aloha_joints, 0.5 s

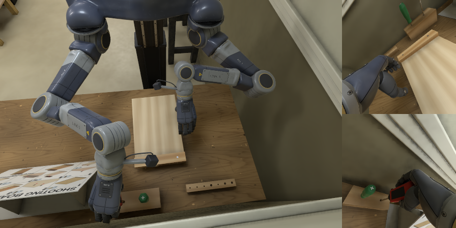R joints 21 82 -64 76 36 -93 54, 643 -138 230, 7 -9 -99, 97 -24 9, 30, tips -8 21 120, 21 63 124, 5 71 126, -12 79 122, -28 65 110. L joints 38 72 -93 135 37 -102 88, 363 98 123, 0 0 -100, -100 0 0, 64, tips 15 -7 124, 21 -86 125, 5 -86 125, -12 -86 122, -27 -88 109. Torso joints 601. Base. Camera 669 5 819, -46 7 -89, 11 99 2
[0.670, 1.262, -1.620, 2.349, 0.651, -1.774, 1.532, 0.67, 0.015, -0.007, 0.124, 0.021, -0.086, 0.125, 0.005, -0.086, 0.125, -0.012, -0.086, 0.122, -0.027, -0.088, 0.109, 0.365, 1.425, -1.126, 1.332, 0.623, -1.625, 0.948, 0.32, -0.008, 0.021, 0.120, 0.021, 0.063, 0.124, 0.005, 0.071, 0.126, -0.012, 0.079, 0.122, -0.028, 0.065, 0.110, 0.601, 0.000, 0.000, 0.000]

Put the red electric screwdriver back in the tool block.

[0.671, 1.262, -1.621, 2.349, 0.650, -1.774, 1.532, 0.67, 0.015, -0.007, 0.124, 0.021, -0.086, 0.125, 0.005, -0.086, 0.125, -0.012, -0.087, 0.122, -0.027, -0.088, 0.109, 0.370, 1.398, -1.138, 1.340, 0.603, -1.609, 0.956, 0.16, 0.008, 0.064, 0.106, 0.020, 0.042, 0.116, 0.005, 0.054, 0.120, -0.012, 0.072, 0.121, -0.027, 0.065, 0.110, 0.601, 0.000, 0.000, 0.000]
